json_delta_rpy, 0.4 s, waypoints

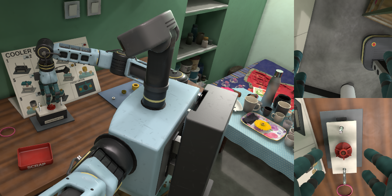R 586 -155 132, 0 -1 -100, -86 51 -1, 58, tips 19 -36 131, 19 38 131, -19 38 131, -19 -37 131. L 337 472 221, 0 0 -100, 0 -100 0, 112, tips 19 66 131, 19 -66 131, -19 -66 131, -19 66 131. Base. Camera -160 576 811, 32 -78 -55, -89 -44 11

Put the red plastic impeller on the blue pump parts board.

{"right": {"position": {"x": -0.1, "y": 0.4, "z": -17.4}, "rotation": {"roll": 0.1, "pitch": 0.0, "yaw": -13.7}, "grip": 0.41, "thumb": {"thumb_x": 0.0, "thumb_y": 7.4, "thumb_z": -0.5}, "index": {"index_x": 0.0, "index_y": -9.2, "index_z": -0.5}, "middle": {"middle_x": 0.0, "middle_y": -9.2, "middle_z": -0.5}, "ring": {"ring_x": 0.0, "ring_y": 9.4, "ring_z": -0.5}}, "left": {"position": {"x": 0.1, "y": 0.1, "z": -0.1}}, "base": {"forward": 0.1, "left": 0.0, "turn_left": 0.0}}
